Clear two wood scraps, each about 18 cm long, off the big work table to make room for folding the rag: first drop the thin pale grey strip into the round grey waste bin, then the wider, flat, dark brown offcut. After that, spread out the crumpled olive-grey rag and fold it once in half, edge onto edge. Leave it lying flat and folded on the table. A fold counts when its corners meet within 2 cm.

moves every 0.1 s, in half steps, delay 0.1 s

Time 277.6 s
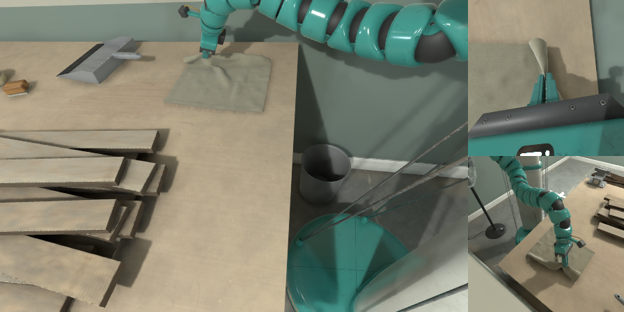C552 R462614445467587538511464593004e534566400

R495528464493500501500e505532506
R495526467493500501500e504532505
R497520473494500502500e503518500
R501512486496500501500e501508502
hold
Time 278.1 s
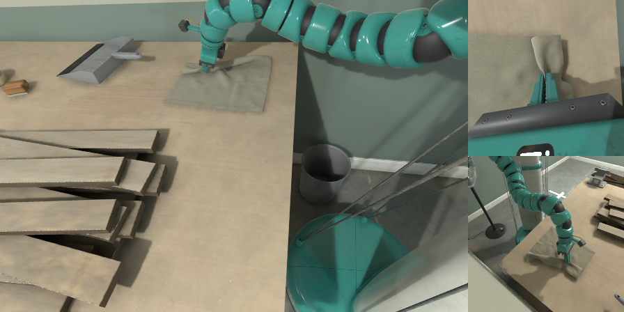C552 R461620438466588533512469594004e535572401

R500500497
hold
hold
R502498511493500501500
R504498523487500503500
R505500530483502505500
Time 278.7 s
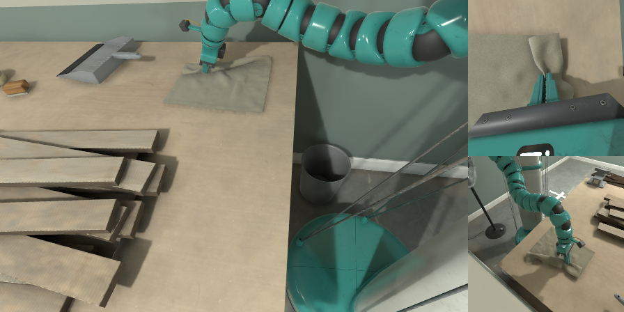C552 R461620440466589529512474596004e535571403

R506500532483500505500
R505498533483500505500
R504498531481500506500
R504502529481502506500
R505504527484500506500
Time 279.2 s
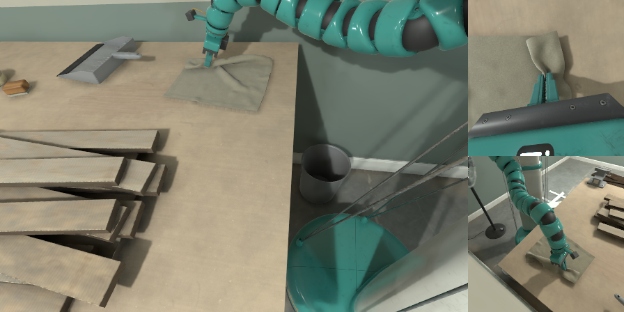C552 R462621449462592514514491599004e535568412

R506508524486500505500
R504512520487502503511
R502510509
R503508503497500500500
hold
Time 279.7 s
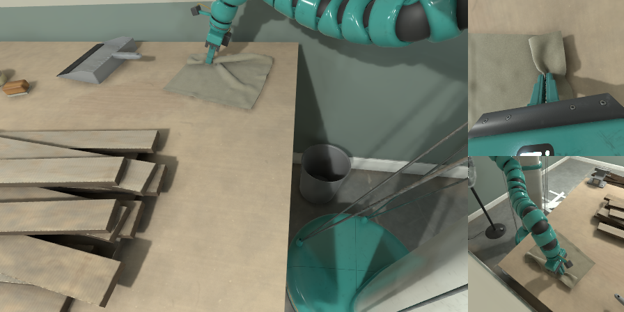C552 R463622453459591506514500599014e534566417

hold
hold
R500504497502500499511
R501504502
R502504506499500498510
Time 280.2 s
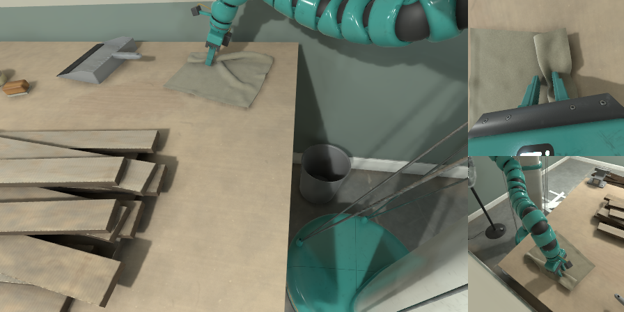C552 R463622454459591506514499599025e534566417

R504504507
R504504510500500500511
R505506512
R505504512
R504504510
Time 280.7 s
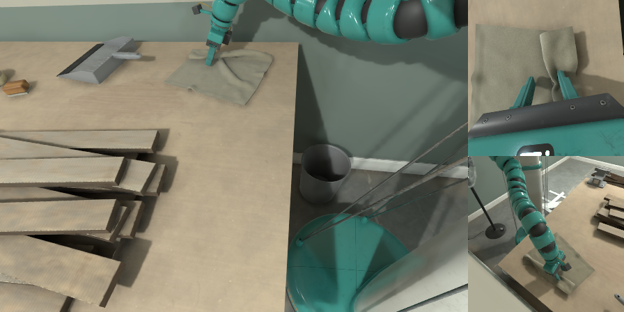C552 R463622457459591506514500599046e534565419

R504502510
R502482506500500503500
R500458503501500507500
R494432505502500511500e518480508
R485420508502500514500e511470509
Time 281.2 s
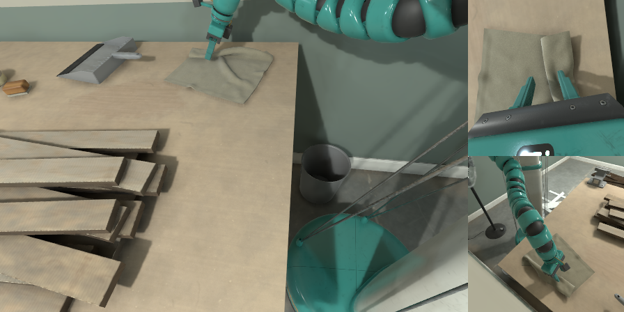C552 R463614459455589507514500599046e536562421

R478428511502500514500e499468508
R477450513502500511500
R485474508501500507500
hold
hold
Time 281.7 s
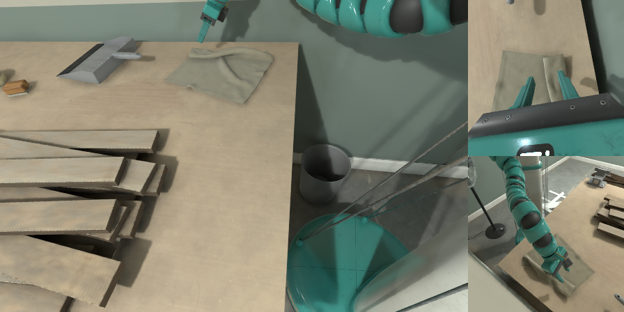C552 R459603462448585507514500599046e536557422

R500498497
hold
hold
R499500498
R497500497
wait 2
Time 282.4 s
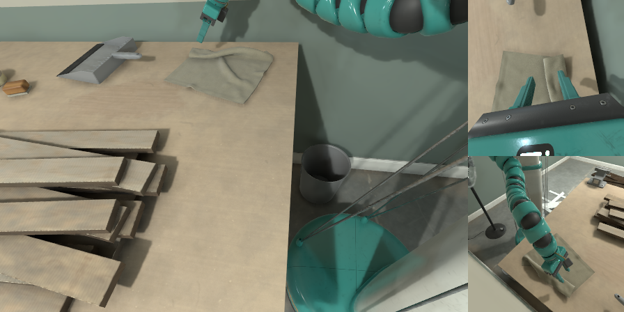C552 R458603461447585507514500599046e535557422

hold
R508498485497506497504
R516498470495514494500
R523500453494522490500
R528502444491526487500e518514478
R531504435489530488500e520516483
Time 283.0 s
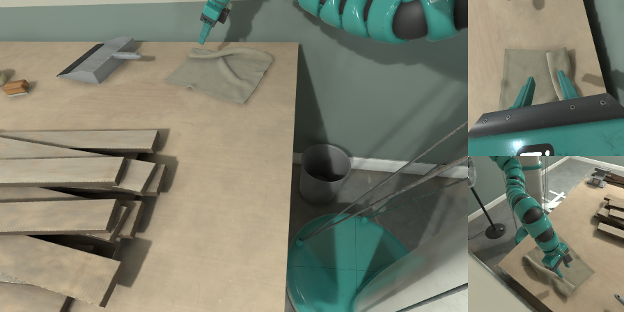C552 R462603454453588510525503597046e539559418

R533504434489532488500e522524491
R534502430491534492500e527520492
R536502429492534499500
R537504427491534502500
R537506427490534504500
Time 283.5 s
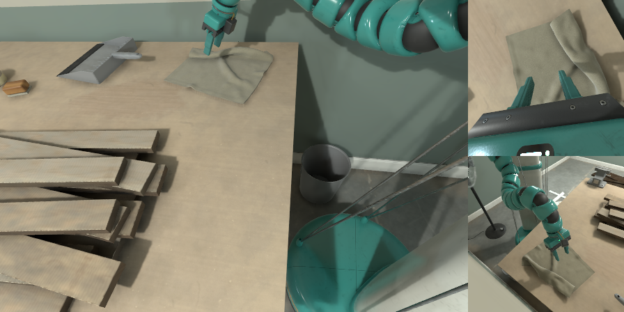C552 R471604437461591516553507584050e548564416

R536504429488534505500
R537506427487534506500
R537504427485532508500
R536502429483530507500
R533504431481528509500e522508494
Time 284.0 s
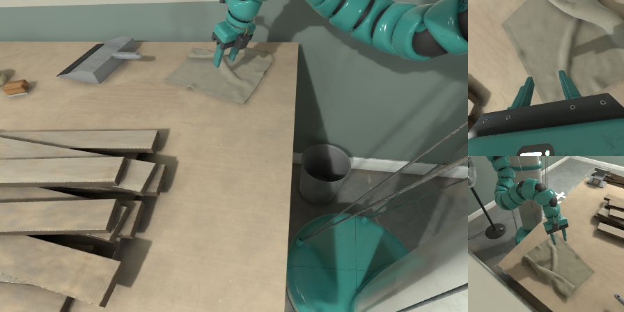C552 R481605418461590519575519564050e556568415

R531504438481526506500e526498499
R526504448483520505500e520492501
R518502463486516502500e511496501
R510500478
hold
